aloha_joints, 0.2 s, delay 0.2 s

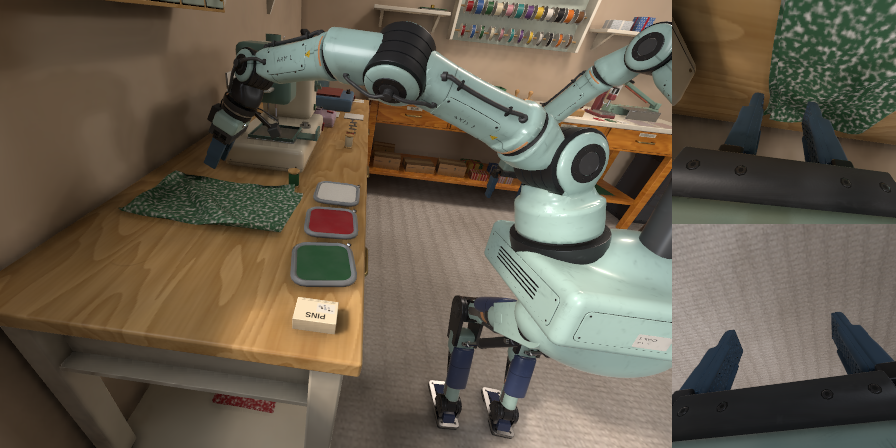R joints -38 52 -23 95 -7 35 28, 363 3 685, 0 0 -100, 0 100 0, 94. L joints -74 -47 -113 55 -63 53 38, 47 845 832, 2 47 -88, -100 3 0, 42. Torso joints 241. Camera -610 524 1118, 84 3 -55, 10 -99 9
[-1.284, -0.825, -1.976, 0.961, -1.092, 0.923, 0.655, 0.44, -0.668, 0.904, -0.409, 1.657, -0.124, 0.603, 0.480, 1.00, 0.241]

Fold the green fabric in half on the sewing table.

[-1.106, -0.712, -1.881, 1.193, -0.836, 1.145, 0.631, 0.57, -0.668, 0.906, -0.408, 1.659, -0.124, 0.600, 0.481, 1.00, 0.242]
